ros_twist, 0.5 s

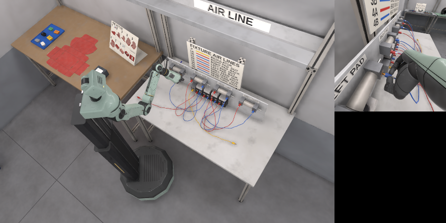R 483 515 182, 22 43 -88, 76 -64 -12, 0, tips 23 41 129, 24 67 131, 8 54 77, -13 51 68. Base. Camera 609 -826 1925, -12 50 -86, 99 -2 -15

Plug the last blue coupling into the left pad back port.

twist: {linear: {x: 0.002, y: 0.003, z: 0.002}, angular: {x: 0.00, y: 0.00, z: 0.00}}
gripper: {position: 0.000}
thumb: {thumb_x: -0.001, thumb_y: -0.002, thumb_z: 0.002}
index: {index_x: 0.001, index_y: 0.000, index_z: 0.000}
middle: {middle_x: 0.000, middle_y: 0.001, middle_z: 0.002}
ring: {ring_x: 0.000, ring_y: 0.000, ring_z: 0.003}
cmd_vel: {linear: {x: 0.000, y: 0.000}, angular: {z: 0.000}}
